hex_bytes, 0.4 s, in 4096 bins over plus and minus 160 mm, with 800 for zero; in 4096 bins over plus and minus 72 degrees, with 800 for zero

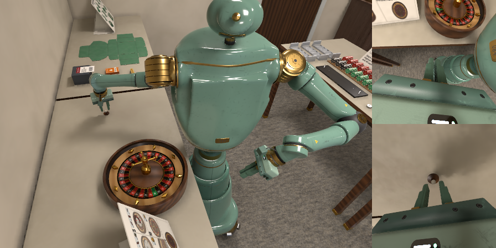R -440 875 1049, -8 98 17, -91 0 -42, 26. L 234 732 515, -66 75 1, 3 0 100, 4. Base. Camera 1754, 2 68 73, 100 -3 0

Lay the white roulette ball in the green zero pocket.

814807888800800800C38800800800800800800EF2800800800
